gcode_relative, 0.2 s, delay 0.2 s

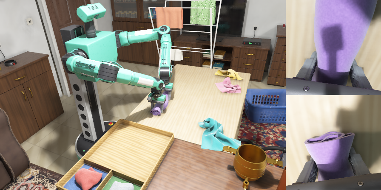R 586 -75 795, 0 0 -100, -99 -10 0, 54. L 569 101 794, 0 -1 -100, -99 -11 0, 56. Base. Camera 1141 -1219 1668, -43 75 -51, 88 46 -7

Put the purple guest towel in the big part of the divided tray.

T1 G91 G1 X-0.2 Y0.3 Z0.1 A0.1 B-0.2 C0.0 S53.8
T2 G91 G1 X0.0 Y0.0 Z0.0 A0.1 B-0.2 C0.0 S53.2
